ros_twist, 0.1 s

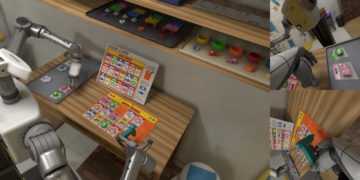R 432 -296 104, -11 99 2, 47 7 -88, 44, tips 14 26 137, 27 106 137, 8 65 129, -14 65 127. L 459 251 86, 0 -2 -100, 72 70 -2, 51, tips 13 -17 134, 26 -84 136, 7 -84 135, -11 -43 71. Base. Camera -26 -773 1063, 54 50 -68, 74 -67 9

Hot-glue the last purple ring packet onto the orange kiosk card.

right_twist: {linear: {x: 0.000, y: 0.000, z: 0.000}, angular: {x: 0.00, y: 0.00, z: 0.00}}
right_gripper: {position: 0.028}
right_thumb: {thumb_x: 0.000, thumb_y: 0.000, thumb_z: 0.000}
right_index: {index_x: 0.000, index_y: 0.000, index_z: 0.000}
right_middle: {middle_x: 0.000, middle_y: 0.000, middle_z: 0.000}
right_ring: {ring_x: 0.000, ring_y: 0.000, ring_z: 0.000}
left_twist: {linear: {x: -0.090, y: 0.226, z: -0.001}, angular: {x: -0.02, y: -0.04, z: -0.51}}
left_gripper: {position: 0.050}
left_thumb: {thumb_x: 0.000, thumb_y: 0.000, thumb_z: 0.000}
left_index: {index_x: 0.000, index_y: 0.000, index_z: 0.000}
left_middle: {middle_x: 0.000, middle_y: 0.000, middle_z: 0.000}
left_ring: {ring_x: 0.000, ring_y: 0.000, ring_z: 0.000}
cmd_vel: {linear: {x: 0.000, y: 0.000}, angular: {z: 0.00}}
